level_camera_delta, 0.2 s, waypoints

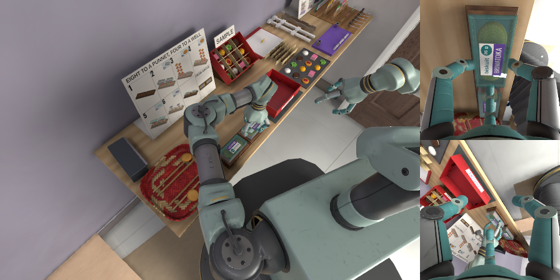R 492 669 614, -32 88 35, -30 25 -92, 89, tips 0 -53 147, 45 26 147, -46 26 146. L 214 821 578, 1 100 0, 99 -1 -16, 59, tips 0 41 147, 32 -18 146, -30 -17 146. Base. Camera 873, 4 85 53, 100 -5 0

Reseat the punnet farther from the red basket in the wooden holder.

R500500500500500500501t500500500i500500500m499500501 L501505500500500500485t500491498i490507496m510505497 B500500500
